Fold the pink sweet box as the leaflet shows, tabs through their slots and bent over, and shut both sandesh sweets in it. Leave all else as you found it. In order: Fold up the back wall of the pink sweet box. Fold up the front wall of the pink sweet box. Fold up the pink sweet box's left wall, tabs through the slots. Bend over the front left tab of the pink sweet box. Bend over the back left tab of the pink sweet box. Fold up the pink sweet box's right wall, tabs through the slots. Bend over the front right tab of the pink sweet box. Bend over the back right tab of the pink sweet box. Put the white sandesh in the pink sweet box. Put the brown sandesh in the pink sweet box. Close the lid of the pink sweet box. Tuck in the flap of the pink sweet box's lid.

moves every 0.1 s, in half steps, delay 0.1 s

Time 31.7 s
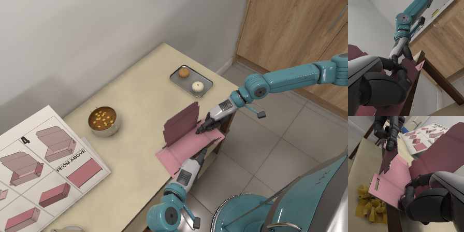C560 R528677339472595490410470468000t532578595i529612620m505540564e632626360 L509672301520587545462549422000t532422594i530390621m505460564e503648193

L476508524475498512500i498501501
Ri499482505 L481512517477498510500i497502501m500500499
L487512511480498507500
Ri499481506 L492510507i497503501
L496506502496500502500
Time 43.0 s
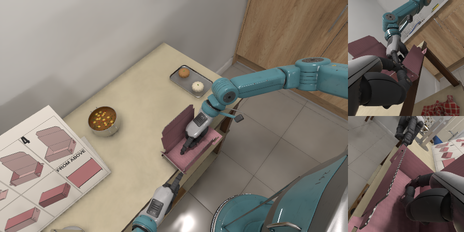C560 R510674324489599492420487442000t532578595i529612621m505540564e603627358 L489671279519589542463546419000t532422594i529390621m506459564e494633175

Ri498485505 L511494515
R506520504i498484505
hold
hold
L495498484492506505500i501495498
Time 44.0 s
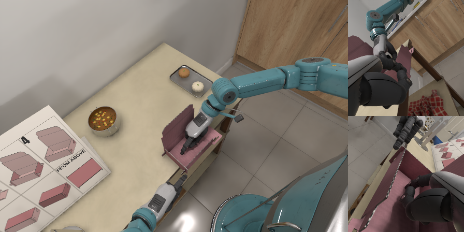C560 R510674323489599492420487442000t532578595i529610621m505540564e603627358 L490672278517594529453534418000t532422594i530388620m506459564e489631178

L483502513
L483500513
L483500513
L485500515
L489502517
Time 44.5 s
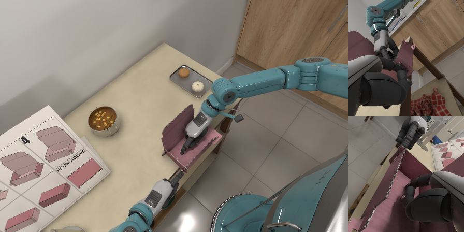C560 R510674323489599492419487442000t532578595i529610621m505540564e603627358 L487673281517594529453534418000t532422594i529390621m506459564e489632182

L493502517
L499502516
L505500514
hold
L500500504
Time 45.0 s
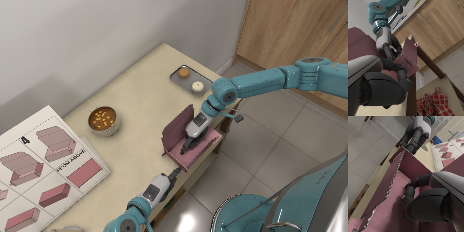C560 R510674323489599492419487442000t532578595i529610621m505540564e603627358 L486673284517594529453534418000t532422594i529390621m506459564e488634186

Ri498484505
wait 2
Li500498500
Ri498484504 L502502502
L506502502i500498499
L506502500
hold
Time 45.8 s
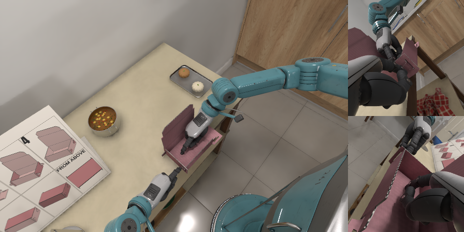C560 R510674323489599492420487442000t532578595i529609622m505540564e603627358 L486673285517594529453534418000t532422594i528392622m506459564e488634186

Li502496498
hold
hold
Li503496499
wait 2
L496500494498498500500i503495498
L481500483498492500500
L457498493496488502500
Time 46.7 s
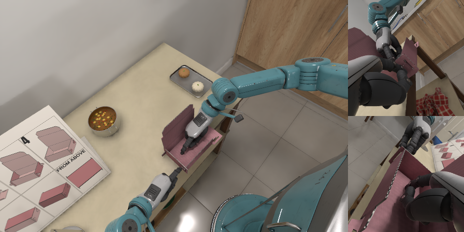C560 R510674323489599492420486442000t532578595i529610622m505540564e603627358 L486673284517594529454533418000t532422594i529390622m506459564e488634185

Ri499485504 L436496524492486505500i499501500
L428494555490486505500i498503501e470494562
L428496567490486505500
L450496562492490503500
L487500545
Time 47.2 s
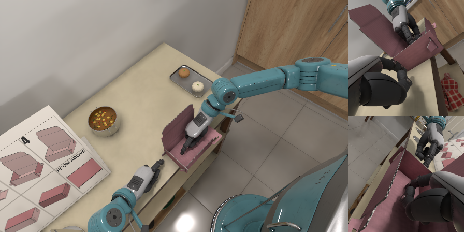C560 R510674323489599492420487442000t532578595i529610621m505540564e603627358 L470672291511596525464527411000t532422594i529389621m506459564e483632195

L512502523
L518502505
L517500491
L515500485
L511500483
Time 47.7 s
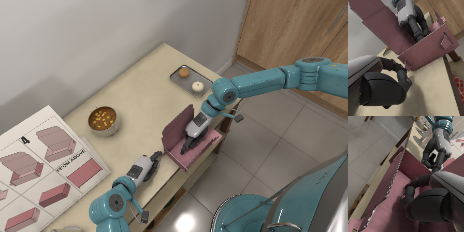C560 R510674323489599492420487442000t532578595i529610621m505540564e603627358 L471672297510597523465525410000t532422594i529390621m506459564e483633199

L511502485
L513502489
Ri498484504 L516502493500500500500
L516502499
L514500503
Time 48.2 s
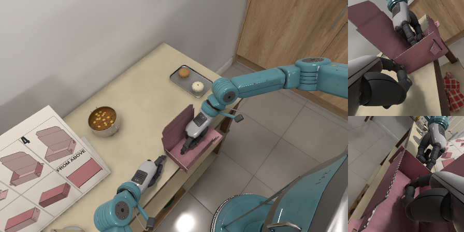C560 R510674323489599492420487442000t532578595i529610621m505540564e603627358 L475672293510597523466525410000t532422594i528390621m506459564e484633195

L510500505i501500500
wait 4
Li501499500
L500502504
hold
hold
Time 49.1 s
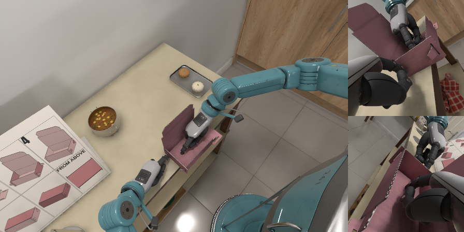C560 R510674323489599492420487442000t532578595i529610621m505540564e603627358 L477672294509597524465525410000t532422594i529391622m506459564e484633195

hold
L500502504i500497499
L501502508
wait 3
Ri498485504 Li500495498
hold
Li499494497
Li499493497
L496500500i500492497
Ri499485504 L481498489500506500500i500492497
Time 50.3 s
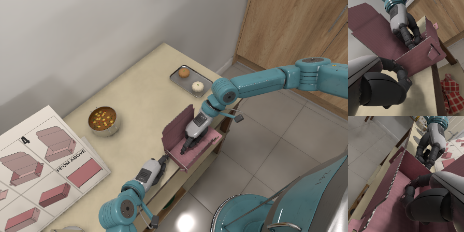C560 R510674323489599492420487442000t532578595i528610621m505540564e603627358 L477672294510597524465525410000t532422594i528393622m506459564e484633195

R506518504 L470486476500512500500i500492497
R502494500504500496500 L483452479494516502500i500498499
R504468500500500500500 L507420491488520507500i500503501
R532458522498502504500e538478525 L533426510487520509500i500505502
R563464548497504508500i501505499 L550454525486516507500
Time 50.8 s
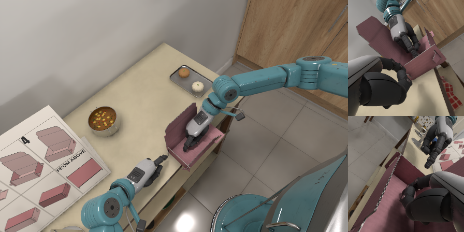C560 R511670324488599491420485442000t532578595i527596625m505540564e603626358 L476660291509598518452520414000t532422594i529387620m506459564e480628196

R578478559495504508500i501510498 L565474544486514507500
R576486555493504511500i501511497 L578484557486512507500
R574496549491508513500i501509497 L581496567490506505500
R573506545489510517500 L577506569494502502500
R577514535487512521500i500503499 L565516564498500502500
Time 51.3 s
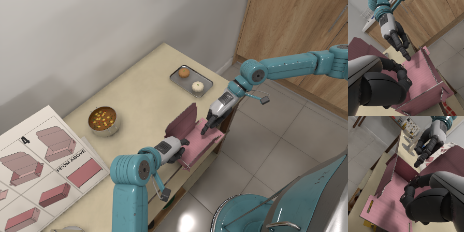C560 R530665337477596486419473449000t532578595i529608622m505540564e627621364 L494655304505600506444508418000t532422594i529390621m506459564e477627212

R578518523486516525500 L550530551498500502500
R564520502486518525500 L530556530498500502500
R551522482488520525500 L515574513
R544528463490522525500 L504562504
R543536451492522525500e566532433 L500538500500500500500
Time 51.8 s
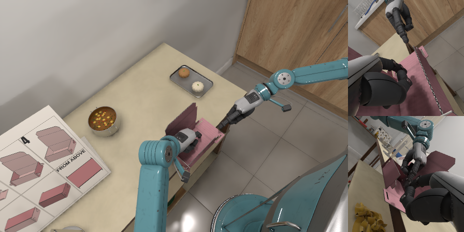C560 R546670339454586481420450466000t532578595i529610621m505540564e653620357 L503668313503600504443505418000t532422594i529390621m506459564e483633223

R537544449492522525500 L500522498
R525554458492522525500 L500520500
R506576470494522522500 L498524500
R485590479497522518500 L498528500
R481566487499516510500 L500528498
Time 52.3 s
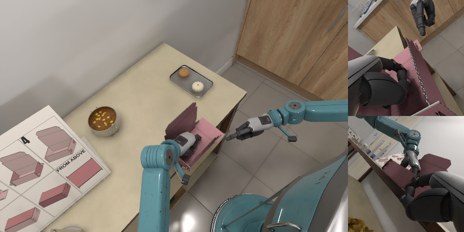C560 R551684328433573487429431486000t532578595i529610621m505540564e665637329 L503673314504600505443507418000t532422594i529389621m506459564e485635223

hold
R500504500 Li499504502
R500500500 L500518496492500507500
Li499506503
R496500502 L500518498i499507503
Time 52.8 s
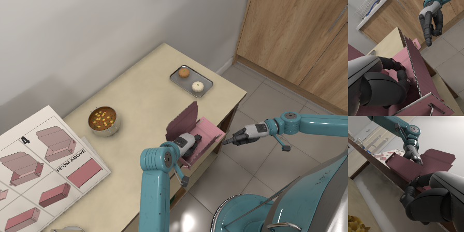C560 R549690327430571490430429490000t532578595i529610621m505540564e661645317 L503674314505600507444509418000t532422594i529384618m506459564e486636222

R479502517 Li499508504
R462502533500502500500 Li499509504
R472492530 Li499510504
R495480518e504488528 Li498511504
R509464515501492492500e518462563 Li498512504
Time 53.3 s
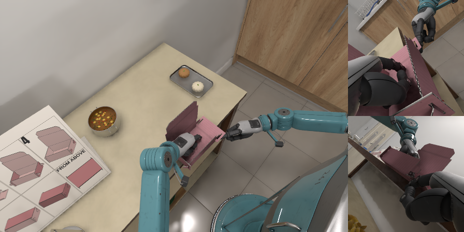C560 R544689332430571491430429490000t532578595i529610621m505540564e657647320 L503674314506600507443509418000t532422594i530385619m506459564e485636222

R513456517503484484500e519438599 Li498512505
R509452513503480480500e508422614 Li499512505
R505454508505478480500e493418609 Li498513505
R498458504505480480500e480422594 Li498514505
R494464500505484482500e475432576 Li498514505
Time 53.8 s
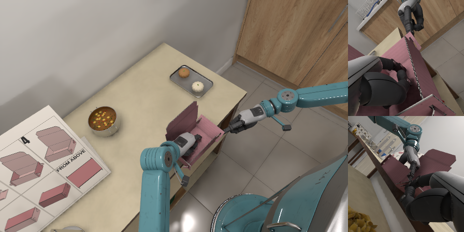C560 R547678335444581484422441476000t532578595i529609622m505540564e659630344 L503674314506600507443509418000t532422594i529386620m506459564e486636222

R494476500503490490500e481458545 Li498515505
R496490500500496496500i501502499 Li498515505
Li498516505
R498500500 Li498517505
Ri500502499
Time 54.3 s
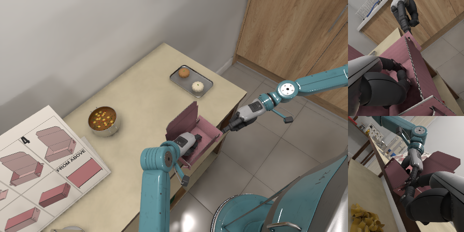C560 R547674335450585482420447471000t532578595i529609621m505540564e655621355 L504674314506600508444510418000t532422594i529387620m506459564e486636222

R498500500500498500500i500502499 Li498518505
R492492499502494496500
R486484497503490490500 Li498518505
R482480495505486486500 Li498518505
R479482493505486486500 Li497519505
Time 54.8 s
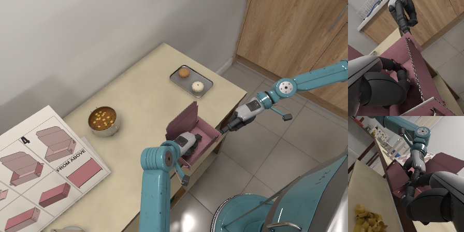C560 R545671334455587481419452466000t532578595i529610621m505540564e652618358 L504674314506600508444510418000t532422594i529388621m506459564e486636222

R481486491505490490500
R483492489i501502500 Li497519505
Li498519505
Ri501504499 Li498520505
Ri501505498
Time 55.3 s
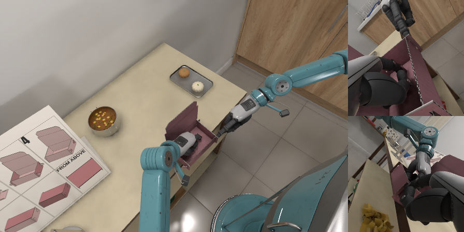C560 R542669332462591482419458460000t532578595i529608622m505540564e646615363 L504673314506600508444510418000t532422594i529390621m506459564e486636222

hold
R500500498500498498500i501505498
R514498501503496492500
R528496504507494485500i501505498
R522512502507496487500i500501499
R506530496i499498501
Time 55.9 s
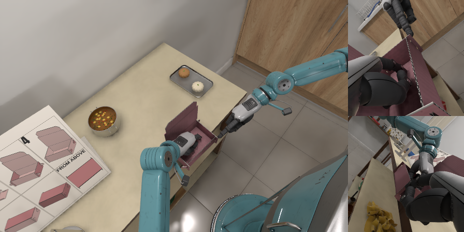C560 R545669332467593483418463456000t532578595i529613620m505540564e647612364 L504673314506599508444510418000t532422594i529390621m506459564e486636222

R492528499i499497501
R489510509 Li497518505
R487502517
R487500519
R485500519e488498505 Li498518505
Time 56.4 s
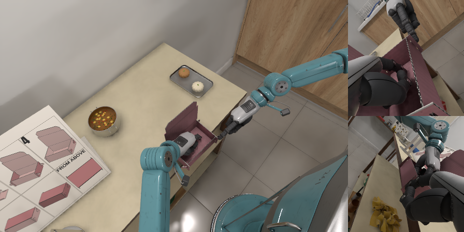C560 R545673333470594484417466455000t532578595i529610621m505540564e645614363 L504673314506599508444510418000t532422594i529390621m506459564e486636222

R485500517
R485502513
R484502507
R484500501 Li498517504
R484500497
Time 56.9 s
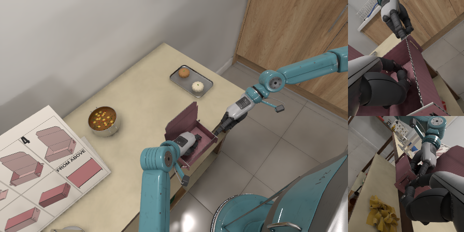C560 R541673337470594484417466455000t532578595i529610621m505540564e642615364 L504673314506599508444510418000t532422594i529391622m506459564e486636222

hold
R496502498
Ri500502500
hold
Ri501503499 Li498516504
R498502498i501503499
R498502496
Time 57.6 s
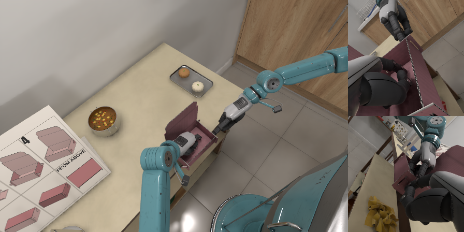C560 R539673336469594484417465455000t532578595i528608622m505540564e640615364 L504673314506599508444510418000t532422594i529391622m506459564e486636222

R498502494i501504498
Ri501504498
Li498515504
Ri502506498
Ri503506498
Ri503507497
Ri503507497
R500502498i503508497
R509502511500500496500
R516500527502502496500i504507497 Li498514503
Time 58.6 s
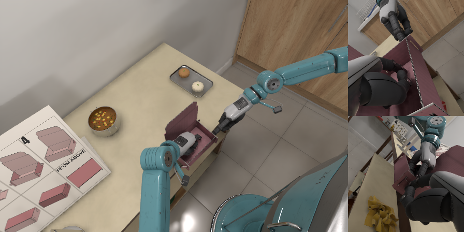C560 R539673336469594484417465456000t532578595i528608622m505540564e641615364 L504673314506599508444510418000t532422594i529391622m506459564e486636222

R496496554504504494500i502505497
R463494575503506492500i499497501
R437494580503506492500i498495502
R431496573503506492500e429504513 Li498516504
R445498540504504494500
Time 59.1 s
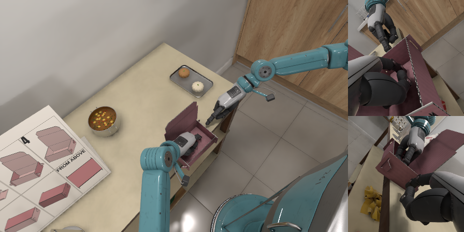C560 R534672350474596487414471458000t532578595i530612620m505540564e635615366 L504673314506600508444510418000t532422594i529390621m506459564e486636222

R462500505 Li498517505
R485502485
R501502482 Li498517505
R511502485
R515502487
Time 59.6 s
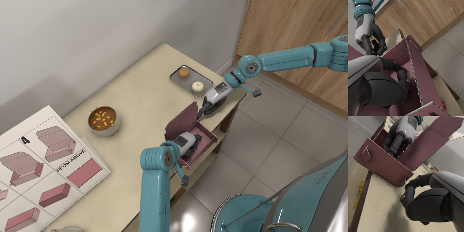C560 R526671353476597489412474459000t532578595i529610621m505540564e627616367 L504673314506599508444510418000t532422594i529390621m506459564e486636222

R515502489
R513502487i500499500
R509502485
R505502484 Li498516505
R499500484
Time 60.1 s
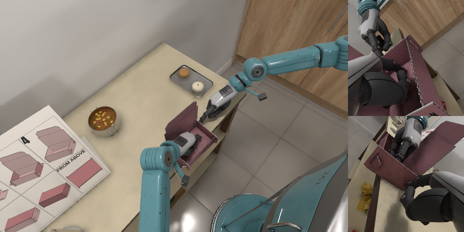C560 R530671349476597490412474459000t532578595i528609621m505540564e631615367 L504673314506599508444510418000t532422594i529390621m506459564e486636222

R493500488i500500501
R493500492
Ri500501500
Li498515504
Ri501502499
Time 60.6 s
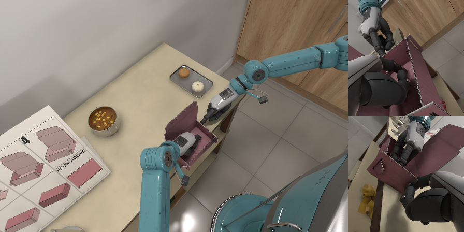C560 R530671346476597489412474459000t532578595i528608622m505540564e630615367 L504673314506599508444510418000t532422594i529390622m506459564e486636222

Ri501503499
R496502500
R492502501i501504498
Ri501504498
Ri501505498 Li498515503
Ri501506498
Ri501507498
Ri501507497
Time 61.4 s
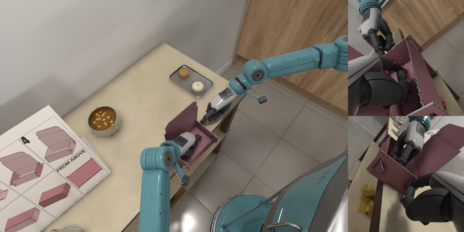C560 R529671347476597489413474459000t532578595i529607622m505540564e630615367 L504673314506599508444510418000t532422594i529390621m506459564e486636222

Ri501508497
Li498516504
R498500500i500509496
R511494513500496498500
R526484528502494496500i500509496
R524466528503496492500i500503499 L494520494
R513448513507500485500i500496502 L490514499i498517505
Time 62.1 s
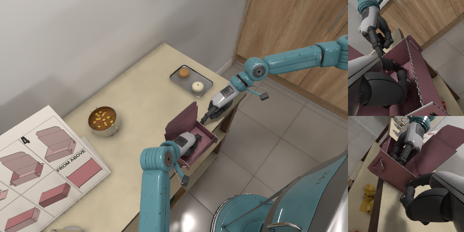C560 R532670349478597489413475457000t532578595i529615619m505540564e632614367 L504673314506599508444510418000t532422594i529390621m506459564e486636222

R505440508509504483500i500494503 L477514512
R502446506509506481500 L462516525
R507458508505510484500 L454518533i495514504
R509466509503514488500e501470508 L450518535i495513504
R511472513503516490500 L452520535i495512504
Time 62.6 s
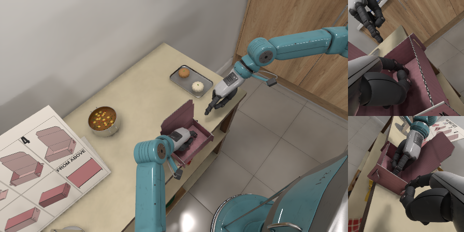C560 R535656352491600496409490459000t532578595i529610621m505540564e631605370 L498673319506600507443509419000t532422594i533394622m506459564e485634228

R513474515503516490500 L452520537i495511503
R517478521501516490500 L452520537i492511503
R518480527501516490500 L452520535
R520484529503516490500 L467520522i491510503
R520488531503514490500 L482516507
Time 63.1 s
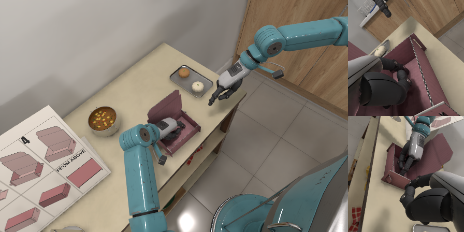C560 R540649356500600499404500473000t532578595i529610621m505540564e634599371 L488673329506600507442509419000t532422594i532393623m506459564e486628240

R511494521502510494500 L492494499i492510502
L494464496i494509502
L496432496498502502500i496508502
L497410490504506500500i503493498
L480420471i505490497
